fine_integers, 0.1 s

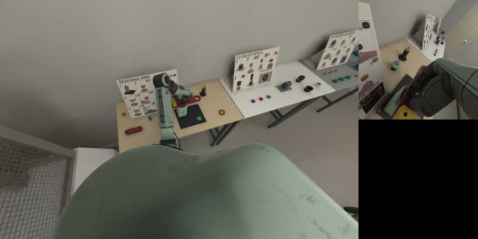R 518 -350 174, 0 0 -100, -19 -98 0, 28, tips 20 33 149, 31 79 150, 8 81 150, -13 50 68. Base. Head -34 60. Camera 87 -38 829, 41 -28 -87, -56 -83 0
51829,-35032,17425,31265,-3058,39,2829,1970,3268,14869,3101,7934,15018,814,8081,15000,-1331,5029,6848,0,0,0,-5947,10491

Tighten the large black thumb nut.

51741,-35005,17402,31431,461,-17,2945,1978,3268,14813,3075,8001,14975,805,8125,14986,-1331,4929,6951,0,1,0,-5923,10491
